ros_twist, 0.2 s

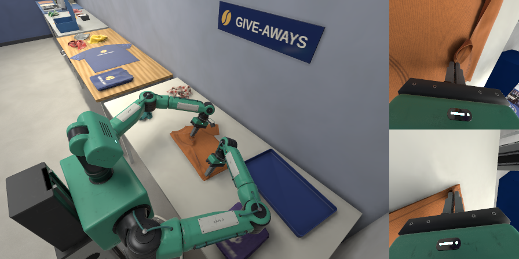R 509 -65 26, -56 7 -82, -82 10 57, 4. L 629 228 29, -57 7 -82, -81 10 57, 3. Base. Camera 71 -511 950, 45 57 -69, 79 -62 0

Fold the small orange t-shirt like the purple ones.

right_twist: {linear: {x: -0.005, y: -0.002, z: 0.006}, angular: {x: 0.00, y: 0.00, z: 0.00}}
right_gripper: {position: 0.020}
left_twist: {linear: {x: -0.005, y: 0.003, z: 0.005}, angular: {x: 0.00, y: 0.00, z: 0.00}}
left_gripper: {position: 0.020}
cmd_vel: {linear: {x: 0.000, y: 0.000}, angular: {z: 0.00}}
